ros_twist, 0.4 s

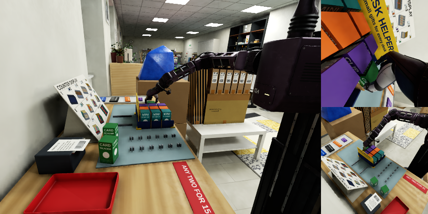R 558 -448 96, 9 -40 -91, 97 25 -1, 35, tips 13 6 104, 13 72 105, 5 37 60, -8 34 52, -18 33 47. Base. Camera 462 544 386, 3 -95 -30, -100 -4 4

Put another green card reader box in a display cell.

twist: {linear: {x: 0.010, y: 0.049, z: 0.140}, angular: {x: 0.05, y: 0.00, z: -0.02}}
gripper: {position: 0.036}
thumb: {thumb_x: 0.000, thumb_y: -0.004, thumb_z: 0.000}
index: {index_x: -0.001, index_y: 0.003, index_z: 0.000}
middle: {middle_x: 0.000, middle_y: -0.002, middle_z: 0.003}
ring: {ring_x: 0.000, ring_y: 0.000, ring_z: 0.005}
little: {little_x: 0.002, little_y: 0.001, little_z: 0.006}
cmd_vel: {linear: {x: 0.000, y: 0.000}, angular: {z: 0.000}}
